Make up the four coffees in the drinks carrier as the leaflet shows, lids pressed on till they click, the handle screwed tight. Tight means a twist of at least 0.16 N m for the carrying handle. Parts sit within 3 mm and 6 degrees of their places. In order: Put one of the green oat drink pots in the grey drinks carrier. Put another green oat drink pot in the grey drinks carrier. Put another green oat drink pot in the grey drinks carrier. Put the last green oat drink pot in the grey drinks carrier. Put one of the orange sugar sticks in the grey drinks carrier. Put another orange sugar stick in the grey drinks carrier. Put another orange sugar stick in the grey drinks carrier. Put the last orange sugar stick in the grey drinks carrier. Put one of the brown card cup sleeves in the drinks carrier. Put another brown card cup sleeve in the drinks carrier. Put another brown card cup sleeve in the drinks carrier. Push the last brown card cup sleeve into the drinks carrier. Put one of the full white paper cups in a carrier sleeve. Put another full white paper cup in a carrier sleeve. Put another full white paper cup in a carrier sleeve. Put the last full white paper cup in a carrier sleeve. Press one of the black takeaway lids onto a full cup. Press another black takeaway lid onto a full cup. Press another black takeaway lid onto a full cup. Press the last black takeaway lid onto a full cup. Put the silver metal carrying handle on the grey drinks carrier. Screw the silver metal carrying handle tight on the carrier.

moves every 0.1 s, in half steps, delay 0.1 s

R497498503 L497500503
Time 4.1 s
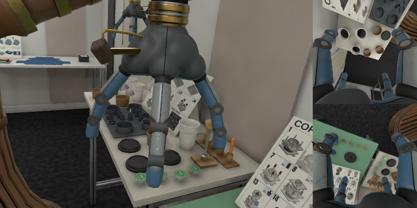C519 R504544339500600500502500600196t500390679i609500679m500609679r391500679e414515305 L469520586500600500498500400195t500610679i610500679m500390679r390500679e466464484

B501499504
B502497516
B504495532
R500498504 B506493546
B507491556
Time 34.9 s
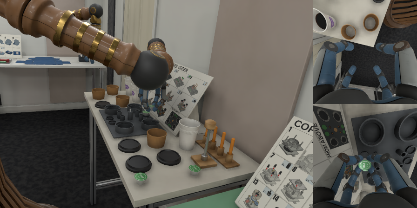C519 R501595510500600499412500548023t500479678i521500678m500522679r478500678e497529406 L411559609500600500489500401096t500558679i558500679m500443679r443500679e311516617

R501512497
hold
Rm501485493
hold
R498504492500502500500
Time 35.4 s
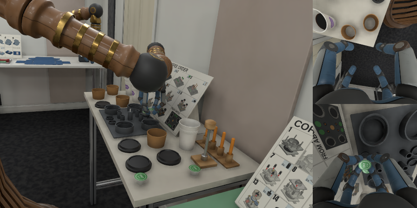C519 R502598511500600500412500548023t500479678i521500678m500522679r478500678e496531407 L411559609500600500489500401096t500558679i558500679m500443679r443500679e311516616

R499512487
R499518489
R499522494
R498518496
R499512498
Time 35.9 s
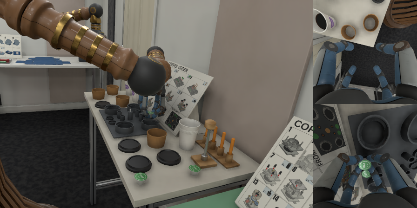C519 R501603509500600500413500549023t500479678i521500678m500522679r478500678e495533405 L411559609500600500489500401096t500558679i558500679m500443679r443500679e311516617

hold
hold
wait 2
R499502498t500506497i492500496m500491496r508500496
Rt500501499i499500499m500498499r501500499
R498504496t500499500i501500500m500501500r499500500
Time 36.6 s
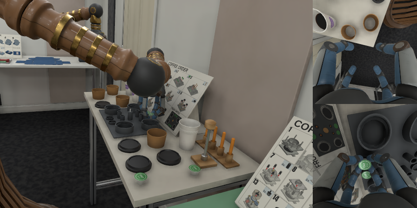C519 R502604510500600500413500549023t500479679i522499678m500521679r478500678e495534405 L411559609500600500489500401096t500558679i558500679m500443679r443500679e311516617

Rt500499500i501500500m500502500r499500500
Rt500499500i502500500m500503501r498500500
R499504498t500498500i502500500m500504501r498500500
Rt500493499i507501500m500510501r492500500
Rt500490499i508501500m500514501r492500500
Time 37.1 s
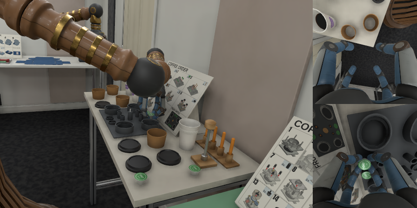C519 R502604510500600500413500549028t500475679i524499678m500522677r475500678e495534405 L411559609500600500489500401096t500558679i558500679m500443679r443500679e311516617

Rt500493500m500513502
R498486496m500505501
R496458495m500505502r498500501
R499434483502504499500t500501500i501500500
R504422461502512499500m500501500e512470464
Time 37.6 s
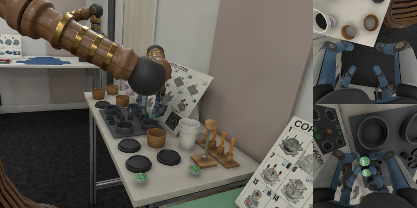C519 R502599509500600500413500549048t500467679i532500679m500534679r468500679e495533405 L411559609500600500489500401096t500558679i558500679m500443679r443500679e311516616

R507424438503518501500m500499499e509472443
R512432420503518501500
R513444408502518499500m500499500
R511454405502520499500e500462412
R511458403503520501500e497450407
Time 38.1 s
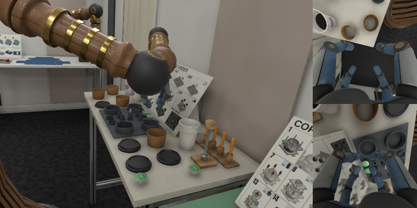C519 R504581490502600503422500563046t500467679i532500678m500533679r467500679e496528387 L411559609500600500489500401096t500558679i558500679m500443679r443500679e311516616

R514460401501518502500e485472410
R513464399501518502500e476488414
R516464400502518499500e475472411
R520462400502520499500e476446410
R526462402500520500500e473452416
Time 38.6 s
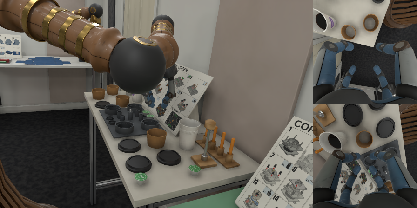C519 R509570463504600505434499575046t500467679i532500678m500533679r467500679e492519360 L411558609500600500489500401096t500558679i558500679m500443679r443500679e311516616

R532464406500518500500e467474427
R543468410502518499500e465484437
R553474414502518499500e466488445
R555480413502518499500e467490451
R557490412501520497500e465496452
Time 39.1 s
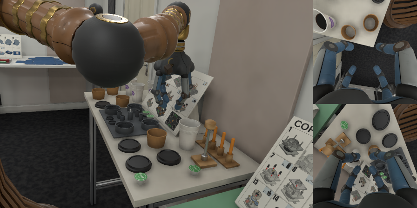C519 R521562439506600506449497586046t500467679i532500678m500533679r467500679e482511339 L411558609500600500489500401096t500558679i558500679m500443679r443500679e311516616

R555506413501520497500e466502460
R553522419501518497500e466512465
R547544426501518497500e468524473
R539566436501520497500e469536481
R529582452500520496500e473544488
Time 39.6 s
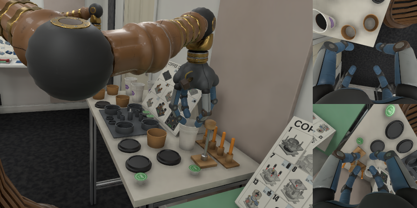C519 R536568417508599507465496594046t500467679i532500678m500533679r467500679e472513328 L411558609500600500489500401096t500558679i558500679m500443679r443500679e311516616

R520594467500518496500e476550496
R512598479500518496500e477556504
R506592489500518496500e476566511
R500578496500514496500e477564513
R497556499500508496500
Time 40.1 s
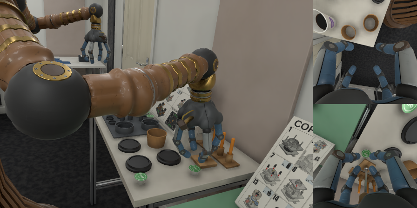C519 R541594409511599506482496598046t500467679i532500679m500533679r467500679e464528326 L411558609500600500489500401096t500558679i558500679m500443679r443500679e311516616

R498526501499504498500
hold
hold
hold
R496508502t500497500i503500500m500503500r497500500
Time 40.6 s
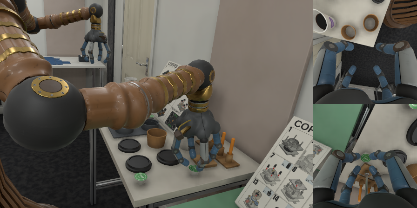C519 R541599410512599506485496599046t500467679i532500679m500533679r467500679e462533328 L411558609500600500489500401096t500558679i558500679m500443679r443500679e311516616

R496520506
R497528503501500497500m500502500
R498530501
R497528499
R497520499
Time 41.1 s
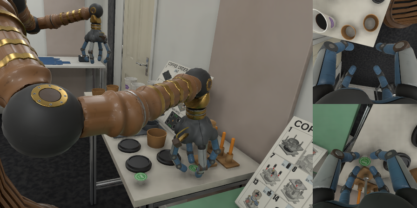C519 R540606410513599506485496599052t500465679i535500679m500536679r464500679e461536329 L411558609500600500489500401096t500558679i558500679m500443679r443500679e311516617

R497510499
R498502501500500500500
Ri502500501
hold
Rt500503500i500501502m500497500r503500500
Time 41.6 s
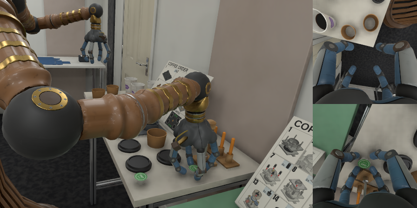C519 R540608411513599506485496599052t500465679i534499678m500536679r464500679e461538329 L411558609500600500489500401096t500558679i558500679m500443679r443500679e311516617

Rt500508500i494501501m500491500r509500500
Rt500512500i490501501m500488500r513500500
Rt500512500i489500501m500487500r513500500
Rt500505500i490500500m500494499r507500499
R499500498i499500500m500498499
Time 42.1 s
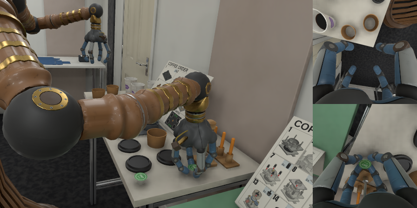C519 R540608411513599506485496599027t500477679i523500679m500524680r477500680e461538329 L411558609500600500489500401096t500558679i558500679m500443679r443500679e311516616

Rt500504497i497500497m500493496r507500496
Rt500508496i492500495m500488494r512500494
R499496498t500508496i489500495m500487494r513500494
R499482498i489500495
R496464500t500507496m500488494
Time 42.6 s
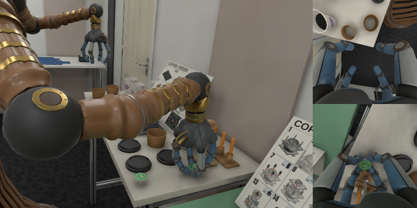C519 R540607411513599506485496599024t500479678i522500678m500522678r479499678e460538329 L411558609500600500489500401096t500558679i558500679m500443679r443500679e311516617

R485444507500502500500r512501494
R473432517500504500500
R452436531499504503500t500508496i489500494m500487494r513500493e515478500
R431448542499506503500i488500493m500487493e513486505
R422462551499506503500e510500508
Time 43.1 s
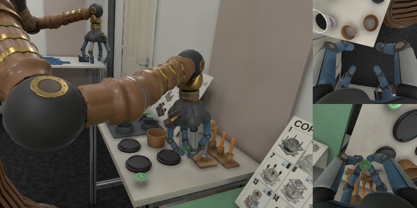C519 R532592416513599505488497599023t500479678i522500678m500522678r479500678e462533328 L411558609500600500489500401096t500558679i558500679m500443679r443500679e311516616

R415476554499506503500i488500494e511508515
R413486555500506504500
R413492555500506504500
R413498560499506503500e526500523
R414500561499504503500e538482526
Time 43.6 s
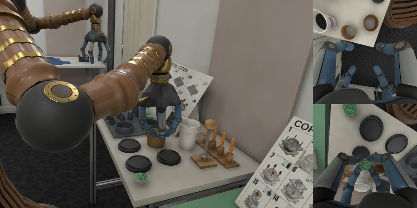C519 R509587431512599504494497600023t500479678i522500677m500522678r479499678e464536331 L411558609500600500489500401096t500558679i558500679m500443679r443500679e311516617

R420500565500504504500e542490540
R424500570502506504500e553478548
R427502575502506504500e560476558
R432500577500506504500e567470569
R435500578500506504500e561484584
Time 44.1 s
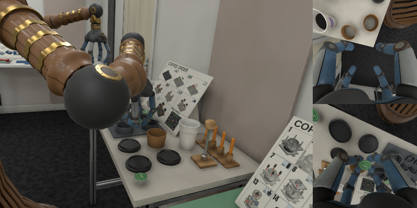C519 R488587450511599503500497600023t500479678i522500677m500522678r479499678e477531343 L411559609500600500489500401096t500558679i558500679m500443679r443500679e311516617

R438500581501504502500e551502593
R439500583501504502500e554486599
R441500582501506502500e550484605
R443502583502506504500e533506606
R444508585502506504500e530500609
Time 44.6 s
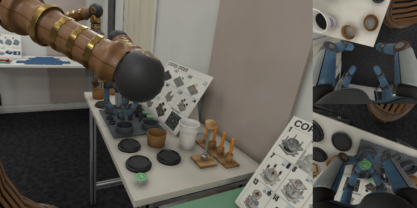C519 R471587473509600501506498600023t500479678i522500677m500522678r479499678e493526370 L411559609500600500489500401096t500558679i558500679m500443679r443500679e311516617

R446520580501506502500e527486607
R453532570501504502500e511506592
R468542545503504501500e498524554
R484546518
R496528502
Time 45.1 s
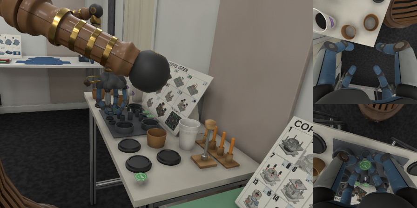C519 R459596492508600500511499599023t500479678i522499677m500522678r479499678e497528396 L411559609500600500489500401096t500558679i558500679m500443679r443500679e311516617

R499508498503500501500
hold
R499498498
hold
R500506496
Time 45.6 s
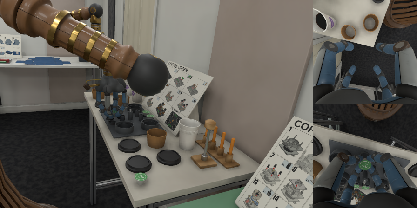C519 R459598492507600501511498599023t500479678i522499677m500522678r479499678e496531396 L411559609500600500489500401096t500558679i558500679m500443679r443500679e311516617

R501514493
R501520493
R500522496i488502494m499488494
R499518498
R499510498
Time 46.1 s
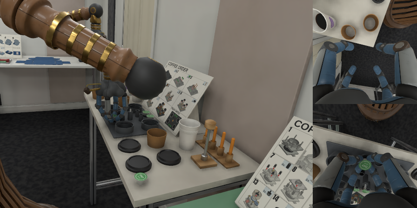C519 R459603491507600501511498599023t500479678i522500677m500522678r479499678e495533394 L411559609500600500489500401096t500558679i558500679m500443679r443500679e311516617

R499504498
hold
hold
R499502498t500504498i494500497m500494497r507500497
Rt500499500i499500500m500499500r501500500
R498504496i501500500m500501500r499500500
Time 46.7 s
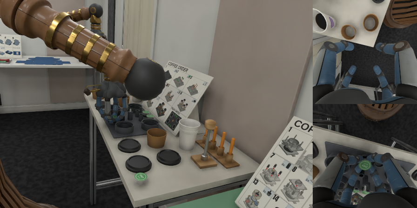C519 R459604491507600501511498599023t500479678i521500677m500522678r479499678e495533394 L411559609500600500489500401096t500558679i558500679m500443679r443500679e311516617

Rt500499500i502500501m500501500r499500500
Rt500498500i503500501m500502500r499500499
R499504498t500497500i505500501m500503500r498500499
Rt500492500i513500502m500508500r491501499
Rt500492500i516500503r490501499
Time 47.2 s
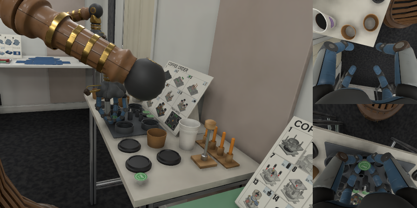C519 R459604491507600501511498599030t500476678i521500676m500525679r475499679e495533394 L411559609500600500489500401096t500558679i558500679m500443679r443500679e311516617

Ri518500504m500506500r493501500
R498488496t500498501i508500503r498500501
R501460493t500499501i499500501
R507440477500494500500i495500500e513464485
R520442447498482501500e513450448
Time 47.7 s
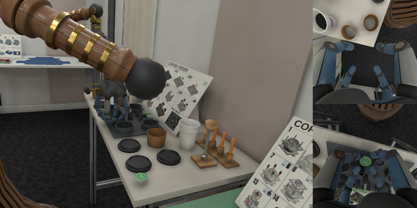C519 R459601491507600501511498599045t500468679i537500680m500532679r467500679e495532394 L411559609500600500489500401096t500558679i558500679m500443679r443500679e311516617

R530456420499474503500e503452411
R534474405499472503500e492456391
R536486400499472503500e483458385
R538492399499472503500e472458385
R537496402499472503500
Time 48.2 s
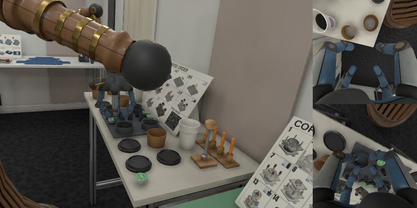C519 R467591470506600503488498599046t500467679i533500679m500532679r467500679e495519369 L411558609500600500489500401096t500558679i558500679m500443679r443500679e311516616

R537496402496472502500
R537496402496472502500
R538496401498474501500
R536496400498474501500
R537496402498472501500e442446417
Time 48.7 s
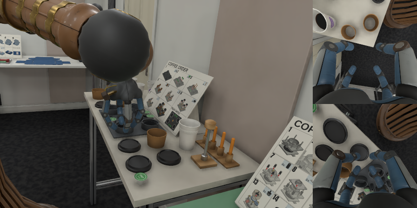C519 R478590444503600503462499592046t500467679i533500679m500532679r467500679e482508338 L411559609500600500489500401096t500558679i558500679m500443679r443500679e311516616

R538496401498472501500
R537496402496472502500
R537496402496472502500
R537498402498472501500
R537506404498472501500
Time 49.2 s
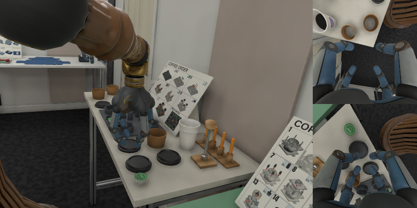C519 R489589416501600501438500578046t500467679i533500679m500532679r467500679e464494317 L411558609500600500489500401096t500558679i558500679m500443679r443500679e311516616

R535518407498472501500
R528530421498474501500
R517544450497480499500e488502492
R509544476497488499500e503512503
R501522493
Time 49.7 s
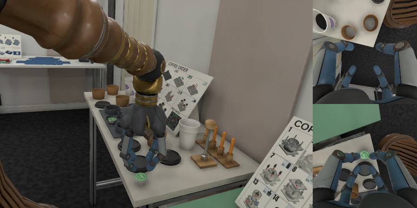C519 R497596395500600501421499561046t500467679i533500679m500532679r467500679e452490307 L411558608500600500489500401096t500558679i558500679m500443679r443500679e311517617

R497504499
R496500502499500498500
hold
R498502501t500497500i503500500m500503500r497500500
R497512503
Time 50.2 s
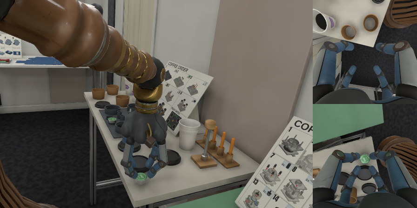C519 R498599394500600500419500559046t500467679i533500679m500532679r467500679e452492308 L411558609500600500489500401096t500558679i558500679m500443679r443500679e311516616

R496522506
R497530503
R497530499
R499524498
R499516498
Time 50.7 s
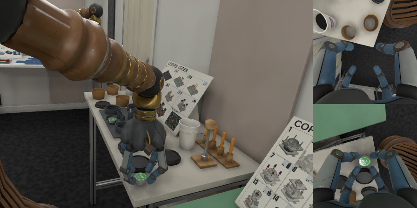C519 R497605395500600500419500559051t500464679i536500679m500535679r464500679e453496309 L411558609500600500489500401096t500558679i558500679m500443679r443500679e311516616

R497508499
hold
hold
Rt500502500i498500500m500499500r502500500
Rt500508500i492500500m500493500r508500500
Rt500512500i488500500m500489500r513500500
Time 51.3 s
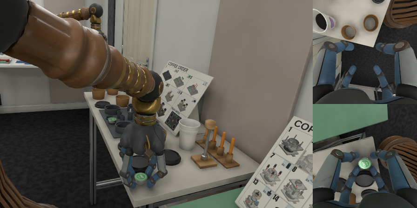C519 R498608395500600500419500559051t500465679i535500679m500535679r464500679e453498309 L411558609500600500489500401096t500558679i558500679m500443679r443500679e311516616

Rt500513500i487500500m500488500r513500500
Rt500506500i494500500m500489500r506500500
Rt500505499i494500499m500495499r506500499
Rt500504498i495500497m500496497r506500497
Rt500507496i489501494m500491494r511500494
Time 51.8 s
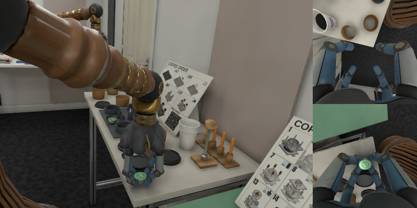C519 R498608395500600500419500559027t500478680i524500680m500524680r477500680e453498309 L411558609500600500489500401096t500558679i558500679m500443679r443500679e311516616

Rt500510494i485500491m500486491r515500491
R497484499m500486493
R498466501i486500493r513500493
R489452520500498500500
R480444547t500508496
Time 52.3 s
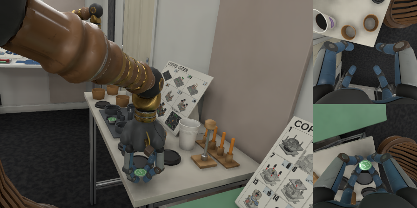C519 R497604395500600500419500559024t500480678i522500678m500523678r479500678e453496308 L411558609500600500489500401096t500558679i558500679m500443679r443500679e311516616

R471452571500498500500
R464470589500496500500
R460484600500496500500e576512560
R461488602500496500500
R458490601
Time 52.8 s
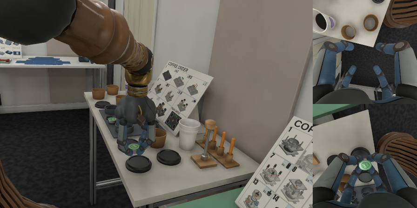C519 R489594415501600500418501557024t500480678i522500678m500523678r479500678e466494318 L411559609500600500489500401096t500558679i558500679m500443679r443500679e311516617

R455492600501496502500
R457492599
R460492600502496499500
R458492601502496499500
R458492601501496502500
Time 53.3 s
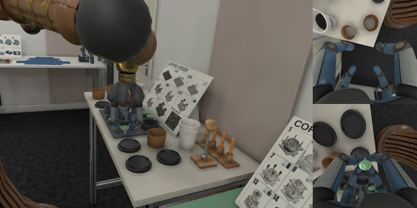C519 R478592443501600499416501554024t500480678i522500678m500523678r479500678e486502341 L411558609500600500489500401096t500558679i558500679m500443679r443500679e311516617

R459492598501496502500e552518613
R460492600e545514618
R457492599502496499500
R459492598
R459492598502496499500
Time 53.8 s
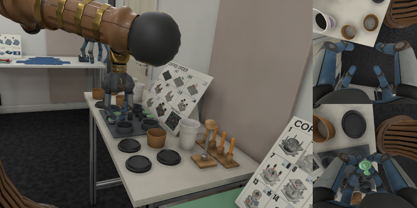C519 R467590472501600499414501551023t500480678i522500678m500523678r479500678e499507374 L411559609500600500489500401096t500558679i558500679m500443679r443500679e311516616

R459496598
R461506597503496501500e506516614
R462520590e497518609
R472536563502498499500i487501493m499487493r513499494
R485548531502498499500
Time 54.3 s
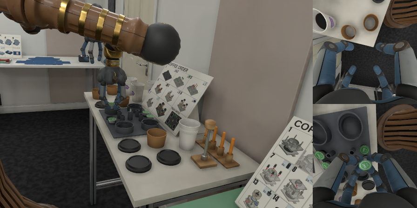C519 R456591499500600499413501549023t500480678i522500678m500523678r479500678e502512407 L411559609500600500489500401096t500558679i558500679m500443679r443500679e311516617

R495534509
R499512498
hold
hold
R501506493
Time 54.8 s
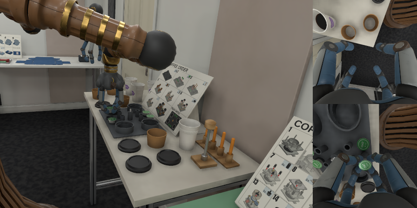C519 R454598504500600500412501548023t500480678i521500678m500523678r479500678e501516412 L411558609500600500489500401096t500558679i558500679m500443679r443500679e311516617

R501514488
R502520490
R500522496
R498518496
R499510498
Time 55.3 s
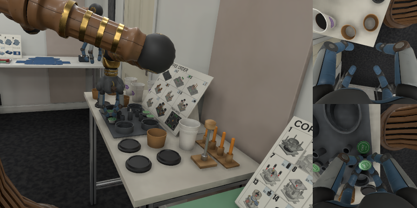C519 R454602503500600500412501548023t500480678i521500678m500523678r479500678e500519410 L411559609500600500489500401096t500558679i558500679m500443679r443500679e311516617

R499504498
hold
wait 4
R498498496
hold
hold
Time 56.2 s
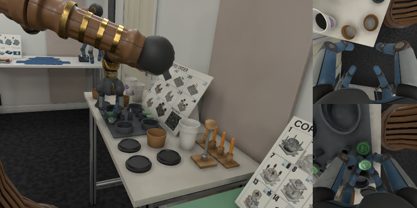C519 R454604502501600500412501548023t500480678i521500678m500523678r479500678e500520410 L411559609500600500489500401096t500558679i558500679m500443679r443500679e311516617

R498500496t500506497i491501496m499490495r511499495
R498502496t500502499i497500499m500497499r504500499
Rt500499500i501500500m500501500r499500500
R499502498t500499500i501500500
Rt500499499i502500499m500502500r498500499
Rt500498499i502500499m500503500r498500499
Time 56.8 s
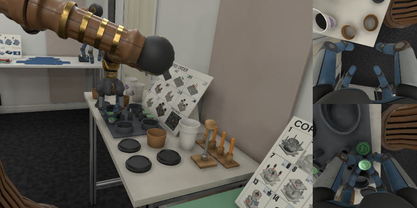C519 R454604502500600500412500548026t500477679i523500678m500523677r477499679e500520410 L411559609500600500489500401096t500558679i558500679m500443679r443500679e311516617

Rt500494500i506500500m500508501r493500500
Rt500490501i508500501m500513502r491500501
Rt500492501
Rt500496500i504500501m500504501
R500492496m500499500
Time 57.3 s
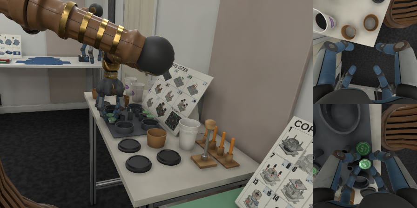C519 R454605503500600500412501548048t500467679i531500678m500535679r468499679e500520410 L411559609500600500489500401096t500558679i558500679m500443679r443500679e311516617

R504466494
R511440491e512462488
R536432477501498502500
R562436463
R578448454500498500500
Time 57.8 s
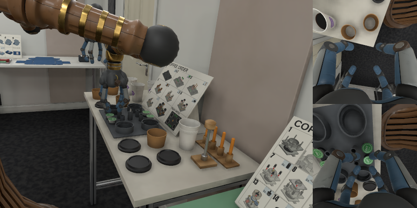C519 R460592499500600500412500547047t500467678i532500679m500533679r467499679e502513406 L411559609500600500489500401096t500558679i558500679m500443679r443500679e311516616

R585460450500498500500
R587466449500498500500
R588468451500498500500e497466435
R588472451498496501500e496464443
R588470451
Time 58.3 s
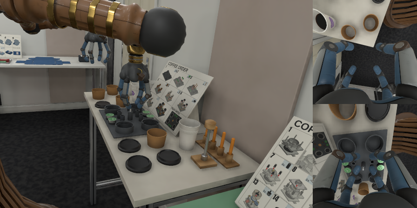C519 R484582486500600501411499545046t500467678i532500679m500533679r467499679e502503385 L411559609500600500489500401096t500558679i558500679m500443679r443500679e311516616

R587470449499498498500
R588470447
R589470449499498498500e490476454
R587470449e491474460
R587470449500498500500e491480471
